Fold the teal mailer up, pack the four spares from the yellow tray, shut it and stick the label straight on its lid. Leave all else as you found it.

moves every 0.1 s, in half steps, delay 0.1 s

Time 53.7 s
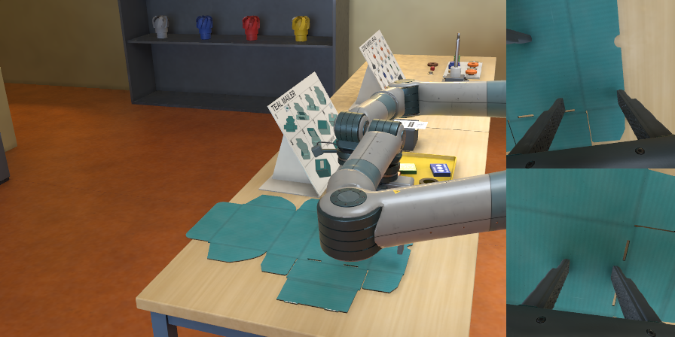C522 R557684586500600500535500594070e607620655 L567676541498600501593502464100e540616461

L511522503
R504510500 L511524503
L511524503
L506522503
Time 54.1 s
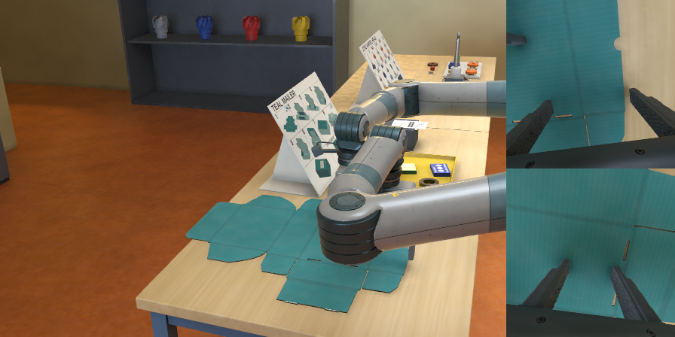C522 R557684586500600500535500594070e607620655 L568679541498600501594502465127e540618462

R504512498 L503520501
L500518500
L499516498
L500516500
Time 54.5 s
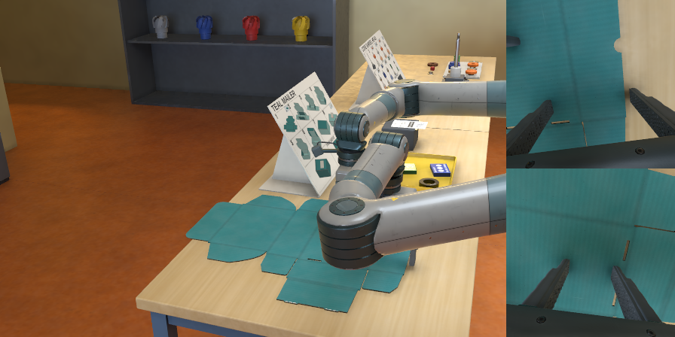C522 R557684586500600500535500594070e607620655 L569683542498600501594502465127e540621462

L500514500
R506514499 L500512500
hold
hold
